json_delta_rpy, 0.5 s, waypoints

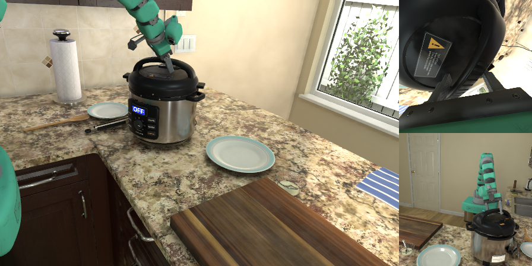R 687 219 306, 50 29 -82, -5 95 31, 69. Camera 168 -723 576, 54 71 -46, 82 -56 9

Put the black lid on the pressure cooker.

{"arm": {"position": {"x": -1.5, "y": -0.3, "z": -6.5}, "rotation": {"roll": -4.5, "pitch": -1.4, "yaw": 7.3}, "grip": 0.00}}
